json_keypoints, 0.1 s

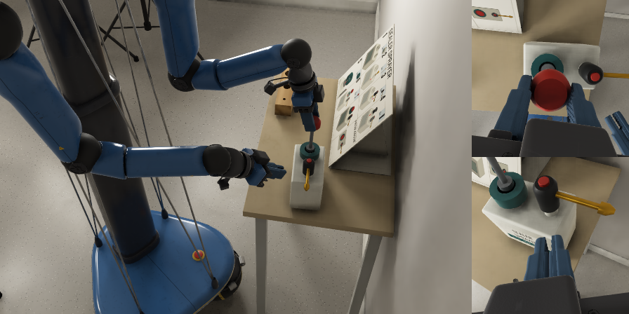R 384 257 188, 24 75 -62, 95 -31 0, 5. L 366 398 273, 20 13 -97, 53 -85 0, 40. Base. Camera 1025 -421 1326, -51 42 -76, 67 74 -4
{"right": {"points": [354.8, 167.5, 261.3, 372.3, 261.3, 187.5, 396.0, 253.6, 187.5]}, "left": {"points": [341.7, 382.5, 389.4, 382.1, 372.2, 272.9, 350.3, 423.1, 272.9]}, "base": [0.0, 0.0, 0.000]}

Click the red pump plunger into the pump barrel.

{"right": {"points": [354.6, 167.5, 261.4, 370.9, 261.7, 187.6, 397.0, 253.2, 187.6]}, "left": {"points": [340.5, 381.8, 374.5, 378.6, 375.7, 258.1, 352.0, 418.4, 258.0]}, "base": [-0.1, -0.2, 0.000]}
